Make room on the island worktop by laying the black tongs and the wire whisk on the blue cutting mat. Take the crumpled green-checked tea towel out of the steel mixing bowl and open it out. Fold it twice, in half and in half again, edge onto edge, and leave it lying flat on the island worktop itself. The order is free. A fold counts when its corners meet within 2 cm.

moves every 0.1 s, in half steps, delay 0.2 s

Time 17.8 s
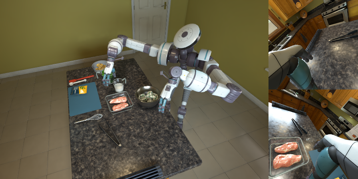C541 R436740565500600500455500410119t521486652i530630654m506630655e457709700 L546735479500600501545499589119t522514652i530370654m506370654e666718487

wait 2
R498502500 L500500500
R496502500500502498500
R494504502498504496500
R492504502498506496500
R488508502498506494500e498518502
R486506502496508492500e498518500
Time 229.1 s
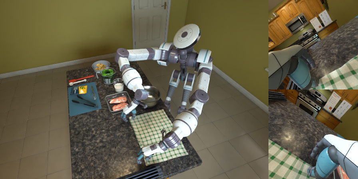C541 R477780486500600500405500470036t521530653i530586655m506586654e463698599 L503781396466593488588536533035t522470653i530414654m505414654e617738495

R506438490500484500500t500496500i500504500m500504500e500476514 L526434516502482494500t500505500i500496500m500496500
R510454482500478500500t500493500i500507500m500507500e500484510 L538456526504476494500t500508500i500492500m500492500
R512474480500476500500t500490500i500510500m500510500e500488508 L546476534506472494500t500511500i500490500m500489500
R516482476500472500500t500489500i500511500m500511500 L556488542510468492500t500511500i500489500m500489500
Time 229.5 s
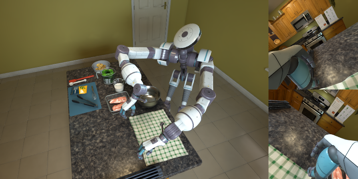C541 R478769484500600500408500460043t521527653i530590655m506590654e463693602 L508769400471595485584533543043t522474653i530410654m505410654e633730490

R520484474498468500500t500489500i500511500m500511500 L562488548510466492500t500511500i500489500m500489500e594452488
R520490472498464500500t500488500i500511500m500511500 L570492552510464492500t500511500i500489500m500489500e586462492
R526494466500458500500t500489500i500511500m500510500 L576494558512460492500t500511500i500489500m500489500
R530494458500454498500m500507500 L582492562512456490500t500510500i500491500m500491500
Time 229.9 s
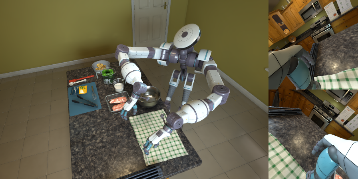C541 R481766479500600501420500440070t521513653i530604655m506604655e463693602 L521767410480597485573525564071t521487653i530396654m505396654e653720487

R532502456498452498500 L586500568514454488500
R530504454498452498500e502516488 L582498572514452488500e550466506
R530510454498452498500e504516484 L574504574514452488500e536468506
R530512454498452500500e504524480 L564510576512452490500e522474502
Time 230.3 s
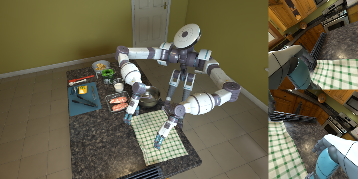C541 R488765470500600501445501417084t521506653i530611655m506610655e464695600 L539767423490599488550515586089t521497653i530387654m505387654e669713487

R530518452496452500500e504526480 L554516578512452492500e512484502
R530522452496452498500 L546524580510452494500e502492500
R530526450496452498500 L538526580508454496500e492496498
R530530452496452498500 L532530582508454496500e484500498
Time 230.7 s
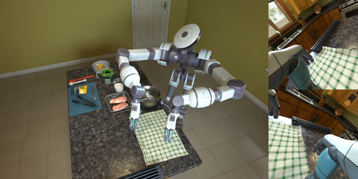C541 R494768460499600500477500403085t521506653i530611655m506611655e465700594 L552770440497600492518508598090t521497653i530387654m505387654e674710488

R530532450496452498500 L528532580508456498500e476498496
R526530452496454498500 L524532576508458496500e472492496
R524526460498460498500 L520526562506466496500e472494498
R518520470498470500500 L514516546506476496500e478498498
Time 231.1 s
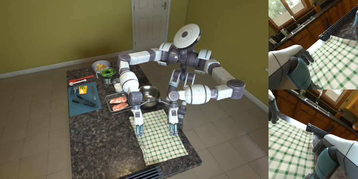C541 R501775448500600498515498401085t521506653i530611655m506611655e468709586 L560777458499600496483504598090t521497653i530387654m505387654e671710488

R510512484498484500500 L508510524504486496500e486502498
L500502510504494498500e490498498
R500498500
hold
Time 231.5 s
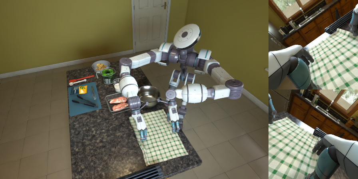C541 R503776445500600498525498403085t521506653i530611655m506611655e471714582 L561779463500600498474502597090t521497653i530387654m505387654e669710488

hold
hold
R498502500 L498502498
hold
